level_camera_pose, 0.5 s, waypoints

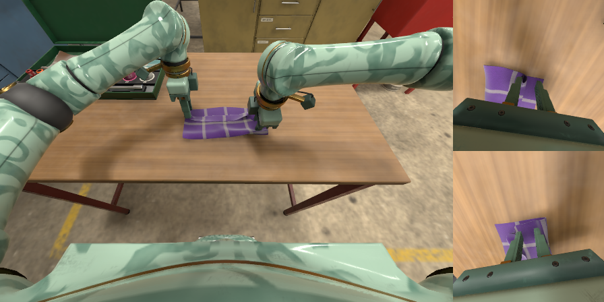R 99 362 308, -1 97 24, 6 24 -97, 24. L -124 357 354, 0 99 -11, -6 11 99, 28. Base. Head 0 60. Camera 383, 0 87 50, 100 0 0
R525590327499597524506524403024 L469589338500599489494511599028 B500500500 E500500

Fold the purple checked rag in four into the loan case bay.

R525590330499598518506518402045 L469589342500600497494503600028
